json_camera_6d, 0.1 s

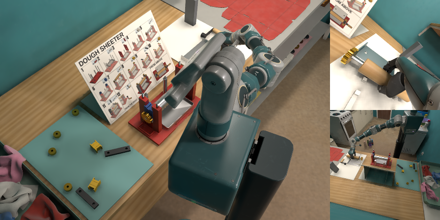R 244 -275 1694, -14 51 85, -75 -62 25, 34, tips 15 19 124, 24 68 125, 6 68 126, -9 41 57, -21 41 52. Base. Camera 1220, 0 -60 -80
{"arm": {"position": [0.244, -0.275, 1.694], "rotation": [-0.650, 0.603, -0.463, -0.747, -0.617, 0.245], "gripper": 0.034, "thumb": [0.015, 0.019, 0.124], "index": [0.024, 0.068, 0.125], "middle": [0.006, 0.068, 0.126], "ring": [-0.009, 0.041, 0.057], "little": [-0.021, 0.041, 0.052]}, "base": [0.000, 0.000, 0.000]}

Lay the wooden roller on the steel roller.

{"arm": {"position": [0.244, -0.276, 1.693], "rotation": [-0.650, 0.603, -0.463, -0.747, -0.617, 0.245], "gripper": 0.019, "thumb": [0.018, 0.054, 0.113], "index": [0.022, 0.052, 0.120], "middle": [0.005, 0.050, 0.118], "ring": [-0.011, 0.042, 0.056], "little": [-0.021, 0.041, 0.051]}, "base": [0.000, 0.000, 0.000]}
